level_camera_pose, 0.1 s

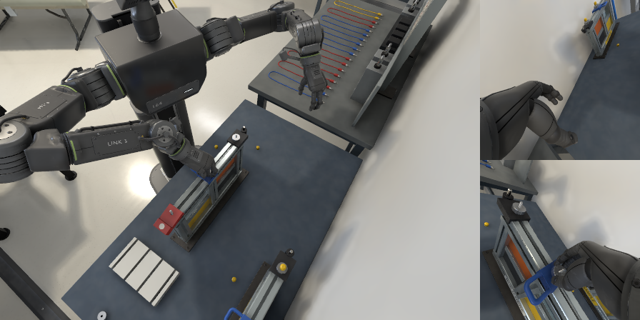R -93 693 374, 0 100 0, 98 0 -21, 19, tips 11 31 105, 20 61 108, 3 64 109, -9 34 56, -18 33 50. L 240 623 608, 0 100 0, -44 0 90, 62, tips 13 -2 104, 20 -76 105, 5 -77 105, -8 -33 56, -18 -33 50. Base. Camera 965, 2 86 51, 100 -2 0
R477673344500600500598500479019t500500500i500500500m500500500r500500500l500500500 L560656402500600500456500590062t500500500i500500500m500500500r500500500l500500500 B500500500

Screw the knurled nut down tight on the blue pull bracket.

R476673344500600500587500450003t507530484i497482496m501479494
